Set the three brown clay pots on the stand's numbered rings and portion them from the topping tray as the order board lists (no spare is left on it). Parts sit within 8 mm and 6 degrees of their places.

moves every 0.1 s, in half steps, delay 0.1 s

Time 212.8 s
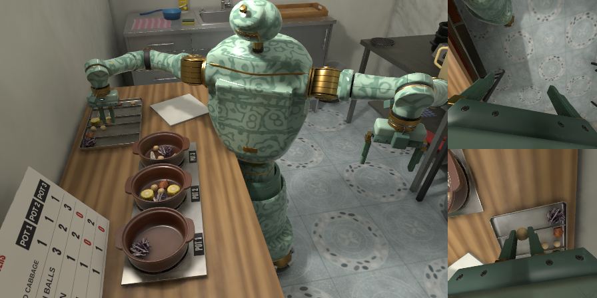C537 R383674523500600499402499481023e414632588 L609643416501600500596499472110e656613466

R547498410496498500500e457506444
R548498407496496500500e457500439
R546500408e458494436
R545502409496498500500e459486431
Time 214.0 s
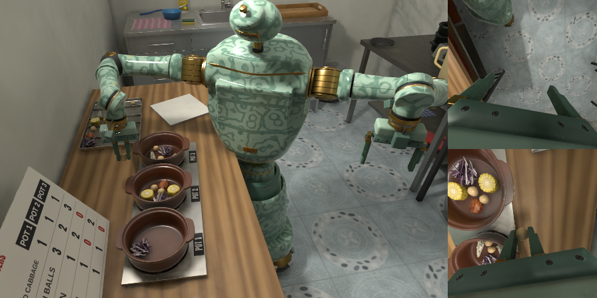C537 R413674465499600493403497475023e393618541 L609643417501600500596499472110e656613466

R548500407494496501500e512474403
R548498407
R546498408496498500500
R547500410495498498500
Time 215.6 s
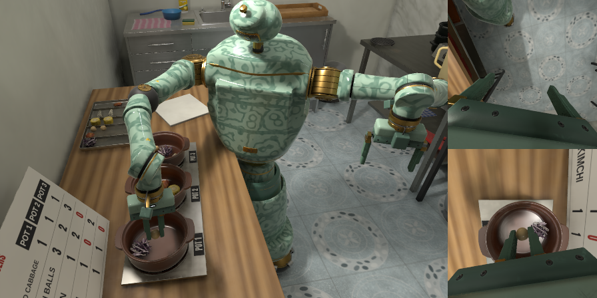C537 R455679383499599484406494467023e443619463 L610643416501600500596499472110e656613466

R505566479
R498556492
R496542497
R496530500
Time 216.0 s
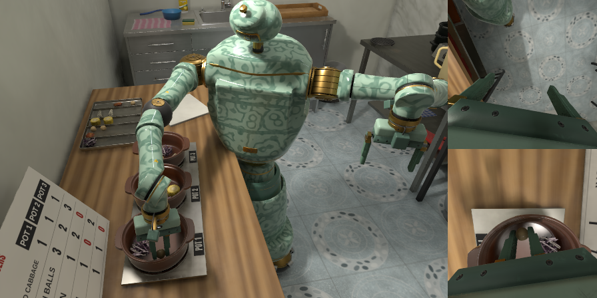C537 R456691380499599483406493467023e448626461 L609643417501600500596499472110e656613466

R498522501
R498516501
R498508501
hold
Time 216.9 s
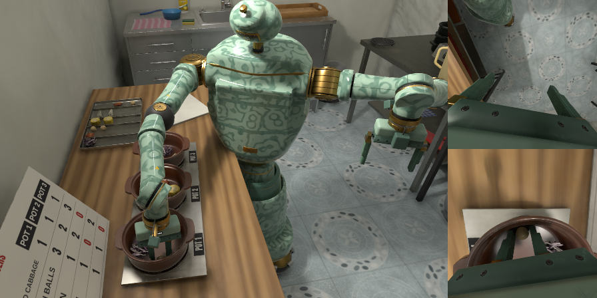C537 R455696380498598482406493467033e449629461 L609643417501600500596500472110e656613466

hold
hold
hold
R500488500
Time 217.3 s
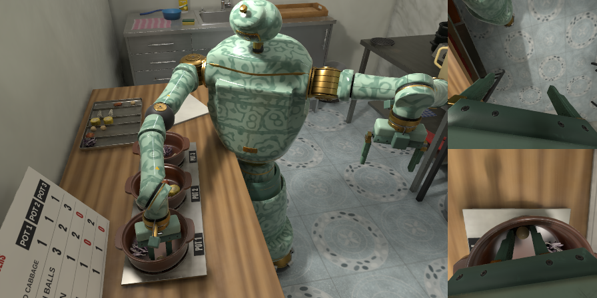C537 R455696380499598482406493467033e450630461 L609643417501600500596500472110e656613466

R500478500
R501462502
R500444504
R496426509
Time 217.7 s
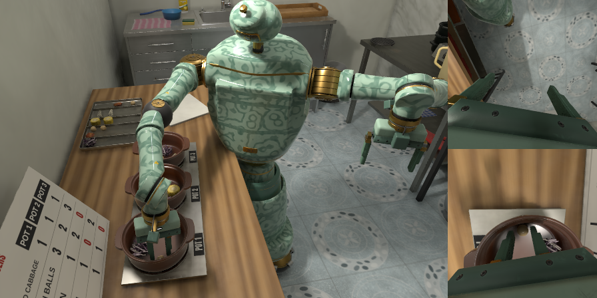C537 R455688380498598482406492467033e447625462 L609643416501600500596500472110e656613466

R490420519502500499504
R474438545
R459464573503502501497
R450486590504504500500
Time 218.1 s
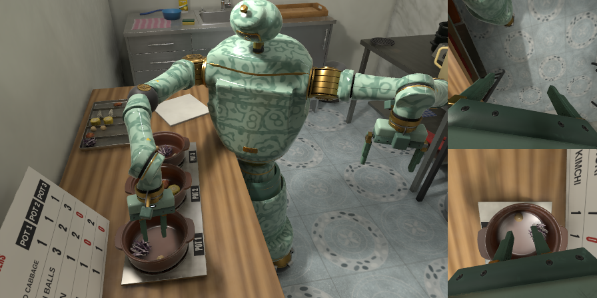C537 R450675390498598483406492468034e432614469 L609643416500600500596500472110e656613466

R449496592
R450502594505502497500
R450502594
R451502596504502500500
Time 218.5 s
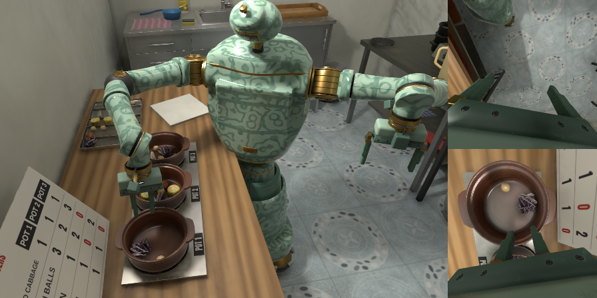C537 R441675407498599485405493469034e417612481 L609643417500600500596500472110e656613466

R450500599504504500500
R451500596506504499500
R449500592
R450498590504502500500
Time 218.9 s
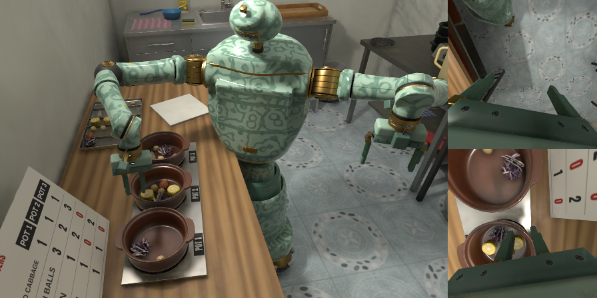C537 R428675431498599487404494471034e401611504 L609643417500600500596500472110e656613466

R450498590504504500500
R450500590506504499500
R450502590
R448502595504502498500
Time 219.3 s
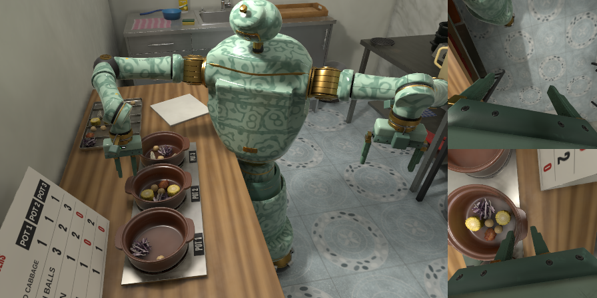C537 R419674448498599489404495473034e395613519 L609643417500600500596500472110e656613466

R447500596504502500500
R447500593504502500500
R448502591504502500500
R449500592504504500500
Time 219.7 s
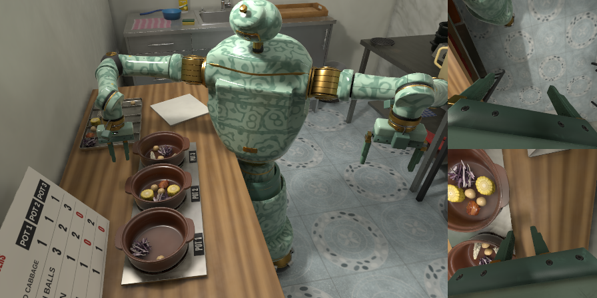C537 R408674468499600491403496475034e393618542 L609643417500600500596500472110e656613466

R450500594504504500500e520546589
R449500592504502500500e526548584
R449500592506502499500e530542579
R449498592504504500500e535530574
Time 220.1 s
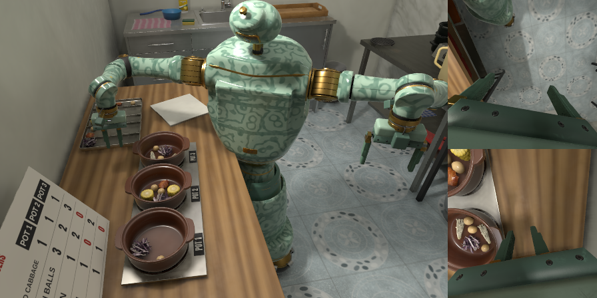C537 R397674488499600493403497476034e398628562 L609643417500600500596500472110e656614466

R448500595504504500500e537522571
R450500594e538512564
R451500591504502500500e537506557
R451500591505504502500e536500551
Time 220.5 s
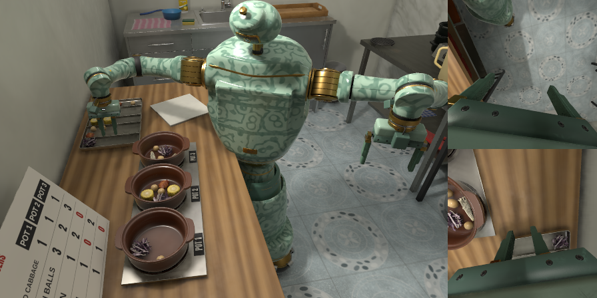C537 R386674509500600495402499478034e406634578 L609643417500600500596500472110e656614466

R451502591505504502500e535494545
R449500592504502500500e532490540
R446500591504502500500e529488534
R449504592504504500500e527488529
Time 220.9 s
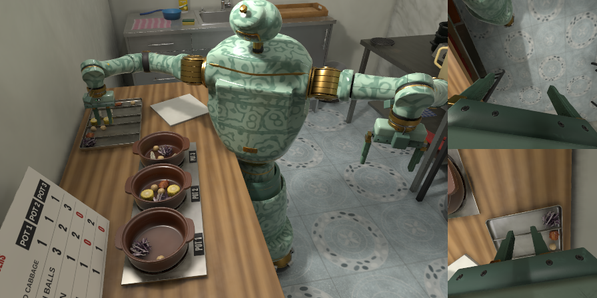C537 R376674529500600497402499480034e414633589 L609642417501600500596499472110e656613466

R451510591504504500500e525490525
R451524591504502500500e522496520
R454542585504502500500e516506514
R466562563e514520509
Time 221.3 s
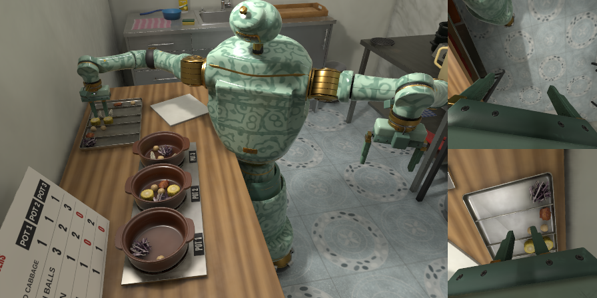C537 R365679548501600500402501483034e420632594 L609643417500600500596500472110e656614466

R478576543e511528503
R489572522e506532499
R495556507e503528496
R496542502
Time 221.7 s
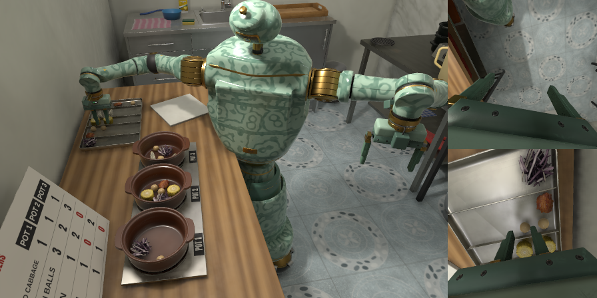C537 R361695556501600501401501483034e422639595 L609642417500600500596500472110e656614466

R498532501
R498522501
R500516500
hold
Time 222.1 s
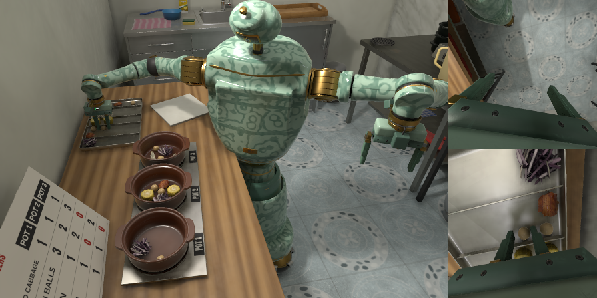C537 R361701556501600501401501483034e422641594 L609642417500600500596500472110e656614466

R500502500
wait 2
R501498502500500500497
R501498502500500500508
hold
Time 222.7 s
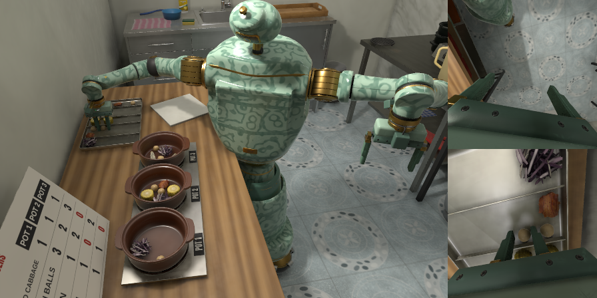C537 R361701556501600501401501483031e422641594 L609643417501600500596499472110e656614466

R500500500500500500497
hold
R500500500500500500497
hold
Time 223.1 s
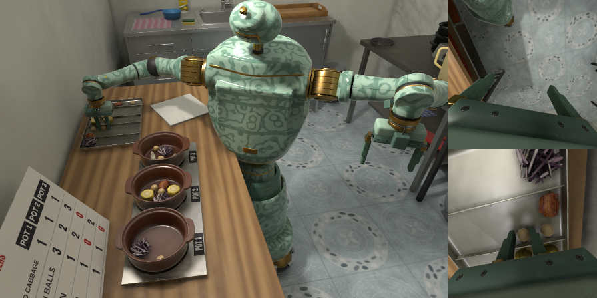C537 R361701556501600501401501483029e422641594 L609643417501600500596499472110e656614466

R500498500500500500497
hold
R500500500500500500497
hold
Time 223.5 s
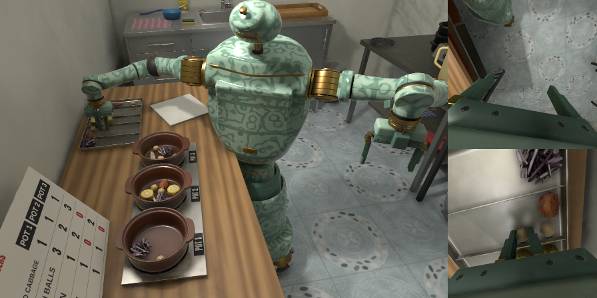C537 R361701556501600501401501483022e422641594 L609643417501600500596499472110e656614466

hold
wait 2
R501492502
R501480502
R500462500e499488503
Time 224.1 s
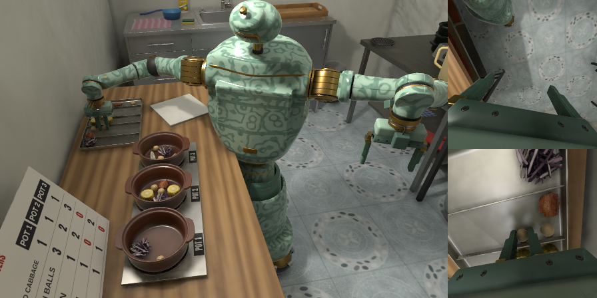C537 R361700556501600501401501483022e422641594 L609643417501600500596499472110e656614466

R501446497e497480504
R504430491e495468503
R509418482e492462502
R520424460500496500500e489468497
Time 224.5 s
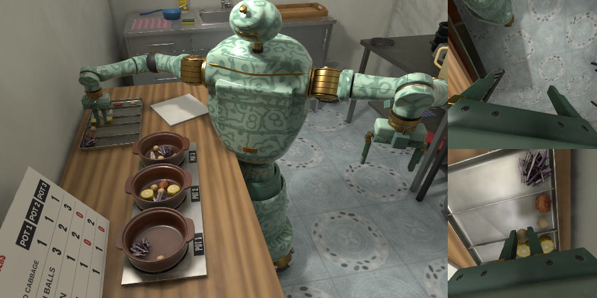C537 R362686554500600501401500483022e421634595 L609643417501600500596499472110e656613466

R531438439498494501500e486478491
R539460423498494501500e483492484
R541480415498492501500e477500478
R542492412498492501500e472506472
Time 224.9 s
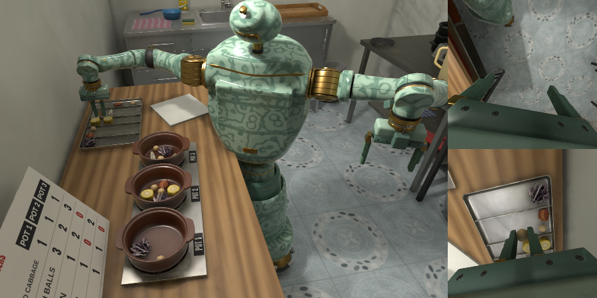C537 R367675543499600500402499480022e419631593 L609643417501600500596500472110e656614466

R546498410497492499500e469508467
R547500410497492499500e467506463
R547502410498492501500e466506457
R548500411498492501500e462502454
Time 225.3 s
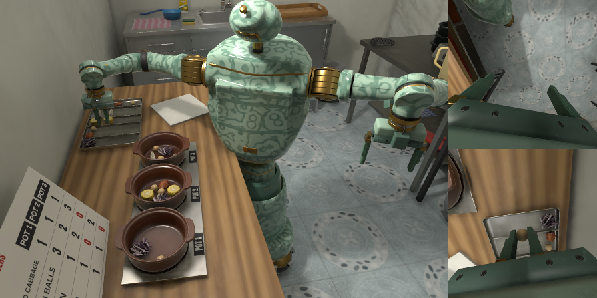C537 R377674523499600499404498474022e412632586 L609643417501600500596499472110e656613466

R548496411496492500500e465498446
R546496412496492500500e463492443
R547498414496492500500
R546500412496492500500
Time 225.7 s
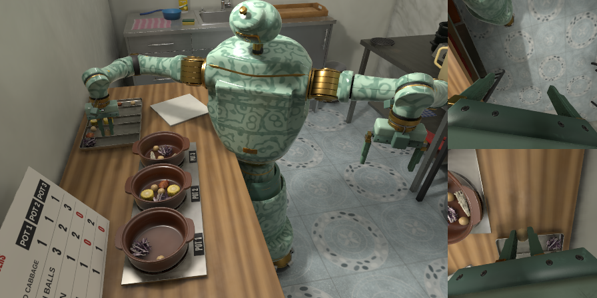C537 R389674501498600497406497467022e402630571 L609643417501600500596499472110e656614466

R546500412496492500500
R548500411498492501500
R547500410498492501500
R546500408496492500500e481460413
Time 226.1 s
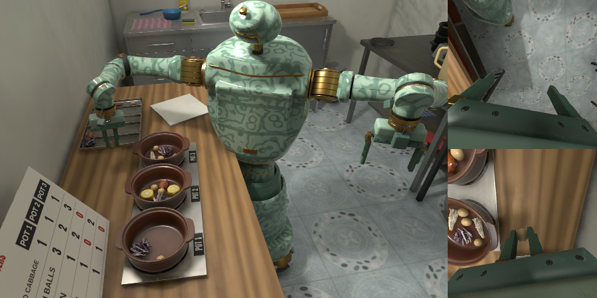C537 R399674481497600496408496462022e395624553 L609642417501600500596499472110e656614466

R546500410496492500500e487458412
R546498410496492500500e494462408
R546496408496492500500e502470404
R545498406496492500500e509474405
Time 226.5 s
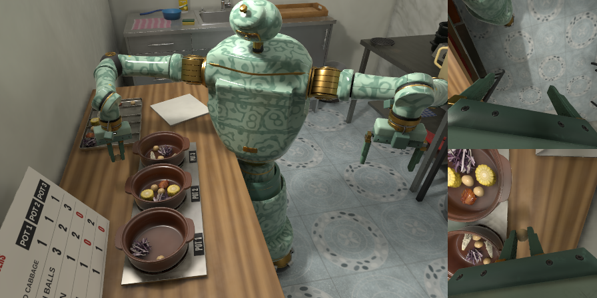C537 R408674464497600494410494457022e393617537 L609643417501600500596499472110e656613466

R544498407496492500500
R545498409496492500500
R547500410496492500500
R548500407496492500500
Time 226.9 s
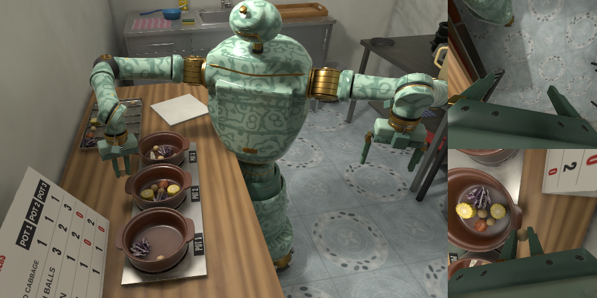C537 R419674441497600492413493451022e398611510 L609642417501600500596499472110e656613466

R547500410496494500500
R547498410496492500500
R547498410496492500500
R547498410496492500500
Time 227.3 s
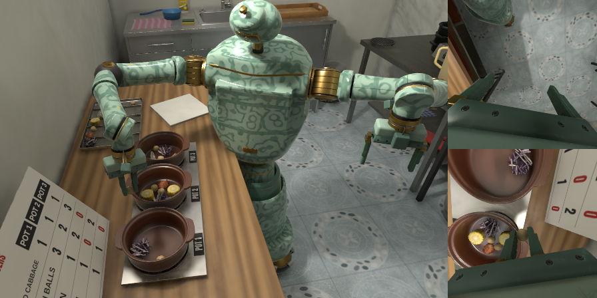C537 R430674420497600490416493446022e408611491 L609643417501600500596499472110e656613466

R545498409495492503500
R545500409495492503500
R545502409496492500500
R545508409496492500500
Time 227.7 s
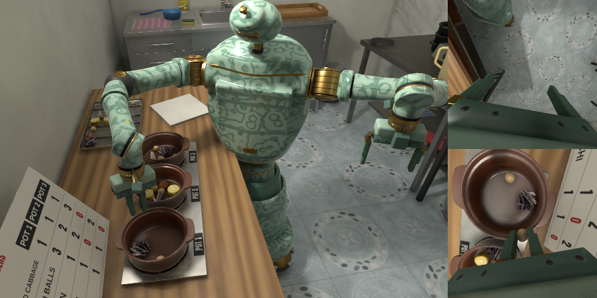C537 R440674400497599488420491441022e424613474 L609643417501600500596499472110e656613466

R540520413496494500500
R528544433496496502500
R517562459496496502500
R504562482
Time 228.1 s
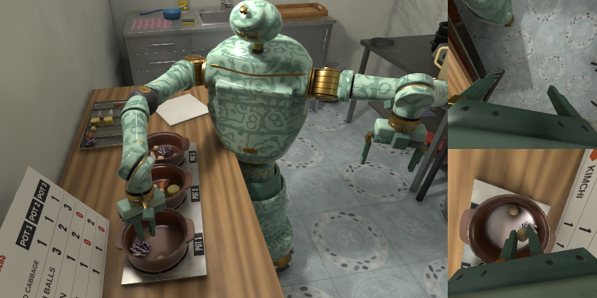C537 R447679385498599488422491438022e440619464 L609643416501600500596499472110e656613466

R496554493
R496542497
R500530500
R500522500
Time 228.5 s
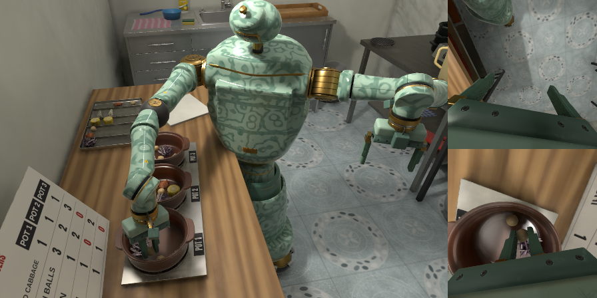C537 R448692383498599487423490438022e446628462 L609643417501600500596499472110e656613466

R498518501
hold
R501500502
R501498502
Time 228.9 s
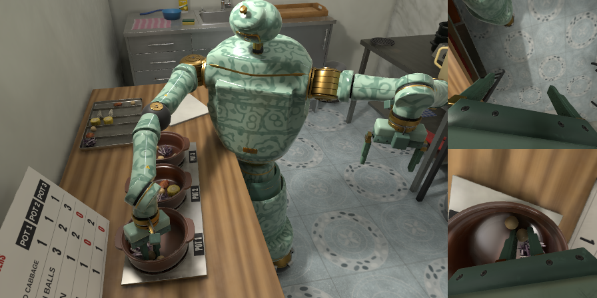C537 R448696383498599486423489438022e446629462 L609643416501600500596500472110e656613466

hold
R500498500500500500511
hold
hold
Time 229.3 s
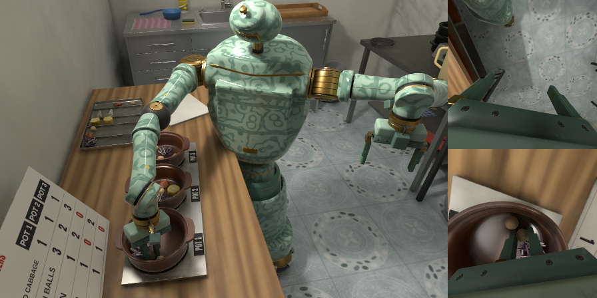C537 R448696383498599486423489438028e447629462 L609643417501600500596500472110e656613466

hold
hold
hold
hold
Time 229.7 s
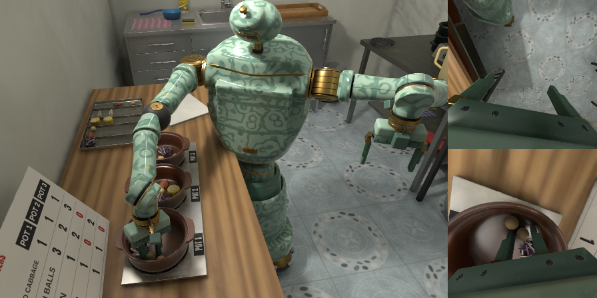C537 R448696383498599486423489438033e447629462 L609643417501600500596500472110e656613466

R498492501
R498480501
R497462504
R498446505
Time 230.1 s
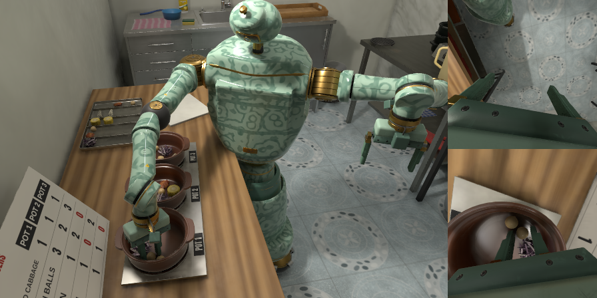C537 R448694383498599486423489438033e446628462 L609643416501600500596500472110e656613466

R496428509
R491420516500502500505
R476436544500504500500
R459464573502506499500
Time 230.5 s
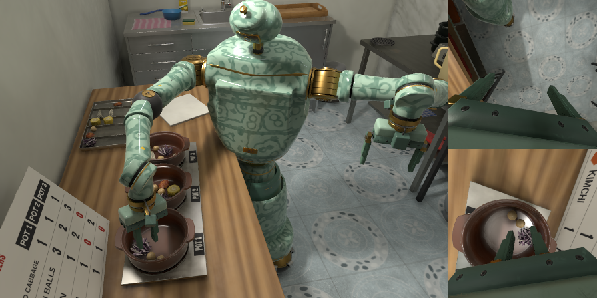C537 R446677386497599486422489438038e435616467 L609643416500600500596500472110e656613466

R449486588502508499497
R447496589503508501500
R449500588503508501500
R448502591504508500500
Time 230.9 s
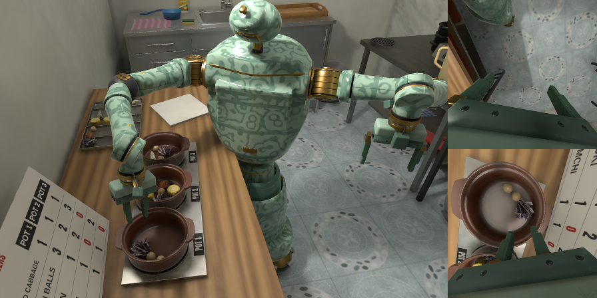C537 R437674402496599486419488442035e419612479 L609643417500600500596500472110e656613466

R447500593504508500500
R447500596503508501500
R447500593502508499500
R449500592504508500500
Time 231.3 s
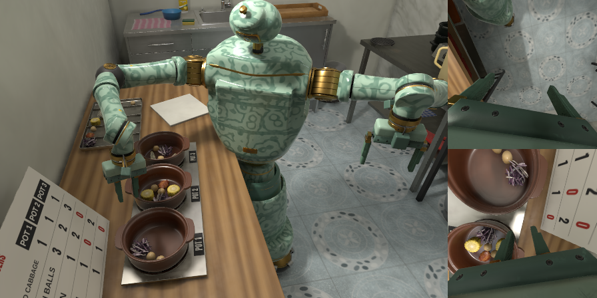C537 R424674424494599487415488448035e402611502 L609643417500600500596500472110e656613466

R448498591504508500500
R447498589503508501500
R448502591503508501500
R448504591504508500500
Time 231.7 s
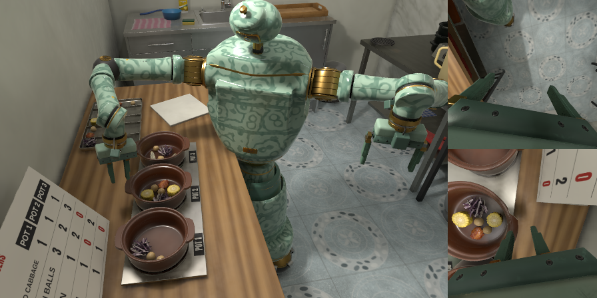C537 R414674442493599489413489452035e396612517 L609643417500600500596500472110e656613466

R448502591504508500500
R447498589503508501500
R447498589503508501500
R446498591503508501500
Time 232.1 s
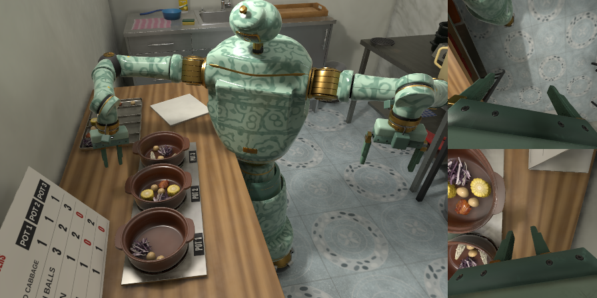C537 R402674464493599490410489458035e393619543 L609643417500600500596500472110e656613466

R446498591503508501500
R446500591504508500500
R446502591505508502500e525540577
R445504592504508503500e529540573
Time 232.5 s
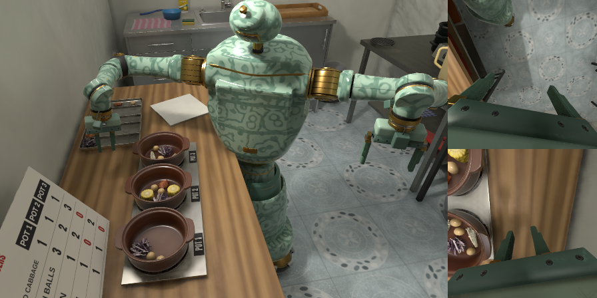C537 R392673481492599492408490463035e396625558 L609643417500600500596500472110e656613466

R446502591503508501500
R446500591504508500500
R446502590504508500500
R446502590503510501500e533512550
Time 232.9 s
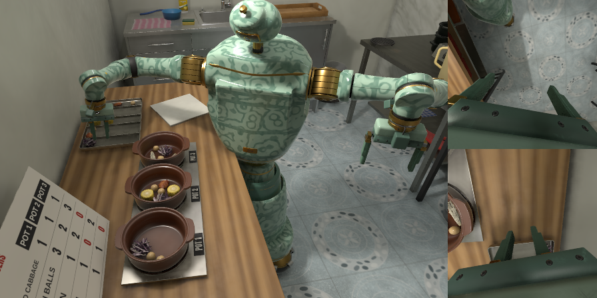C537 R380674501491599494406490468035e403632574 L609642417500600500596500472110e656613466

R448500591503508501500e531510547
R448500591504508503500e530504541
R449500592504508503500e529500537
R449498592503508501500e527494533
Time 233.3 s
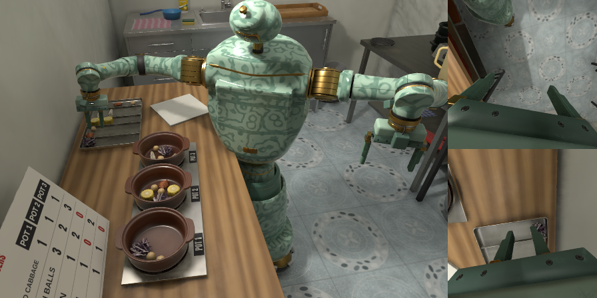C537 R369674521491599495404490474035e411635584 L609643417500600500596500472110e656613466

R449504592503508501500e523494526
R449512588503508501500e516496518
R449526583503508501500e514504513
R452542577503508501500e512512510
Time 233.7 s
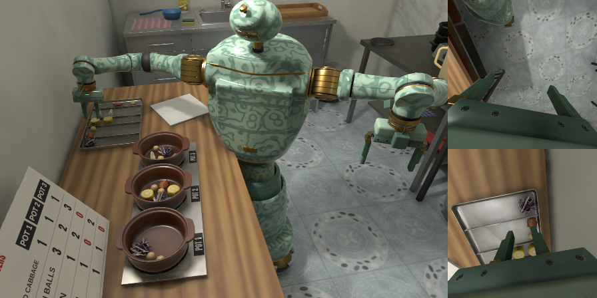C537 R357676542490600497402490480035e417634591 L609643417501600500596500472110e656613466

R465562559503506501500e508522503
R478574536e508530498
R489568517e505528497
R495556507e504526495
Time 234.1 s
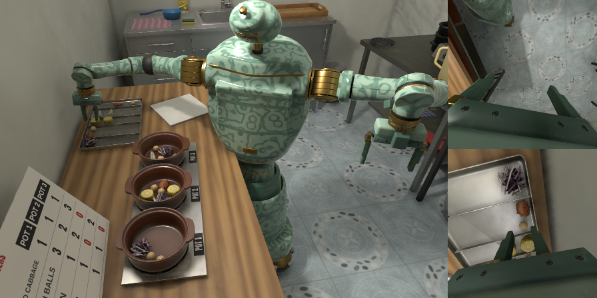C537 R350690553491600499402491483035e418640591 L609642417500600500596500472110e656613466

R499544503
R500532500
R500524500
R500518500
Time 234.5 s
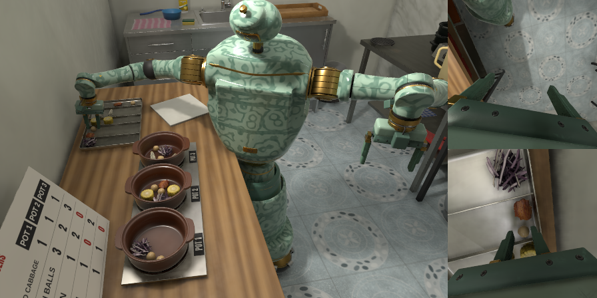C537 R350699554490600499402490483035e419644590 L609643417501600500596499472110e656613466

hold
hold
hold
R500500500500500500497
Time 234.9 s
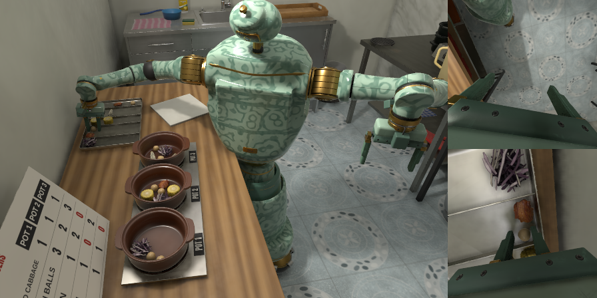C537 R350701554490600499402490483035e419644590 L609643417501600500596499472110e656613466

R500500500500500500496
hold
R500498500500500500497
hold
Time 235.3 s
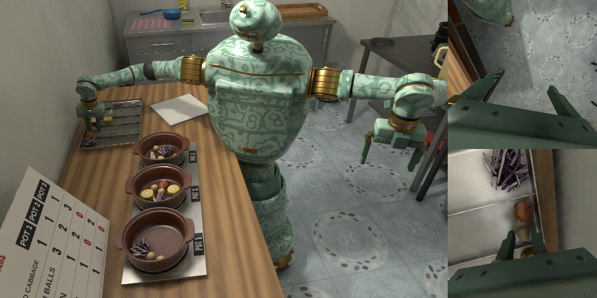C537 R350701553490600499402490483028e419644590 L609643417501600500596499472110e656613466

R500500500500500500497
hold
R501500502500500500497
hold
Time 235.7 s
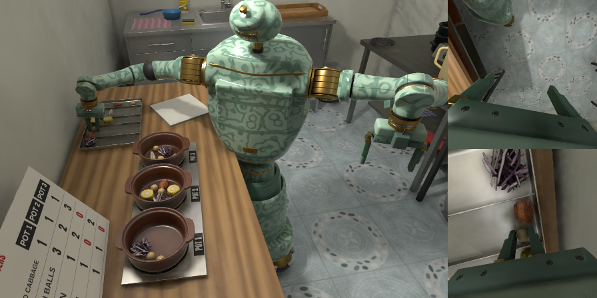C537 R350701553490600499402490483024e419644590 L609643417501600500596499472110e656613466

hold
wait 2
R500490500
R498480501
R499464503e500488504
